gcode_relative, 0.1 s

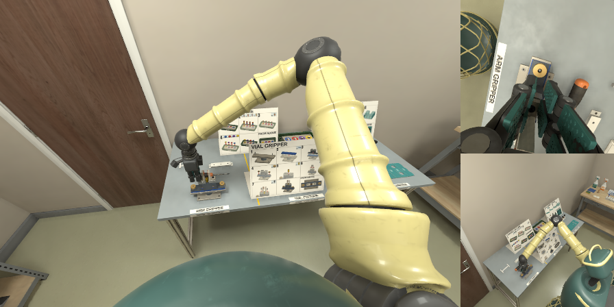R 633 31 150, 0 0 -100, 99 -11 0, 14. Camera 130 -21 751, 71 -18 -68, -24 -97 0

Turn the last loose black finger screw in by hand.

G91 G1 X-3.5 Y-1.7 Z0.3 A0.0 B0.0 C0.0 S13.7
